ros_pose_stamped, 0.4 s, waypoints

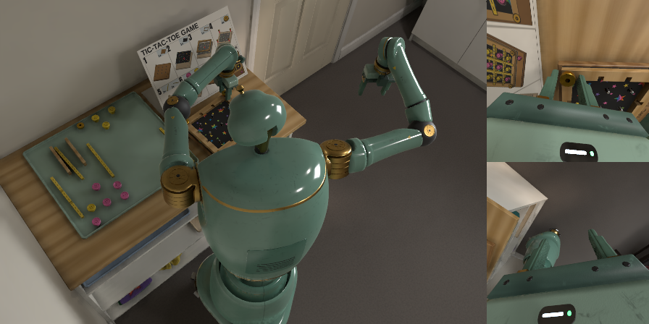R 405 -510 203, 0 0 -100, -17 -99 0, 75. L 619 -4 57, -1 1 -100, -94 -34 0, 36. Base. Camera -499 257 1386, 50 -17 -85, -23 -97 5
right_pose: {position: {x: 0.4049, y: -0.5095, z: 0.2035}, orientation: {x: -0.996, y: 0.085, z: -0.002, w: 0.000}}
right_gripper: {position: 0.0753}
left_pose: {position: {x: 0.6190, y: -0.0042, z: 0.0568}, orientation: {x: -0.818, y: 0.576, z: 0.007, w: 0.003}}
left_gripper: {position: 0.0364}
base: {forward: 0.0000, left: 0.0000, turn_left: 0.000}

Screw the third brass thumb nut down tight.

right_pose: {position: {x: 0.4047, y: -0.5099, z: 0.2032}, orientation: {x: -0.996, y: 0.085, z: -0.001, w: 0.000}}
left_pose: {position: {x: 0.6195, y: -0.0048, z: 0.0573}, orientation: {x: -0.817, y: 0.576, z: 0.006, w: 0.003}}
left_gripper: {position: 0.0284}
base: {forward: -0.0001, left: 0.0005, turn_left: 0.000}
